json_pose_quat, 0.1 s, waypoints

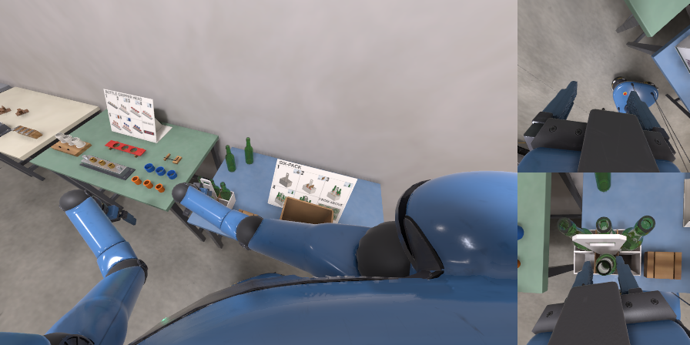R 596 119 223, 45 -20 -87, -40 -92 0, 45. L 521 481 253, 0 0 -100, 0 -100 0, 94. Base. Head -16 54. Camera 101 -20 988, 57 -17 -80, -28 -96 0
{"right": {"position": [0.596, 0.119, 0.223], "rotation": [0.054, 0.946, -0.199, 0.250], "gripper": 0.045}, "left": {"position": [0.521, 0.481, 0.253], "rotation": [0.000, 1.000, 0.000, 0.000], "gripper": 0.094}, "base": [0.000, 0.000, 0.000], "head": [-0.285, 0.935]}

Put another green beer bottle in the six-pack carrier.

{"right": {"position": [0.596, 0.116, 0.263], "rotation": [0.054, 0.946, -0.200, 0.250]}, "base": [0.000, -0.001, 0.000]}
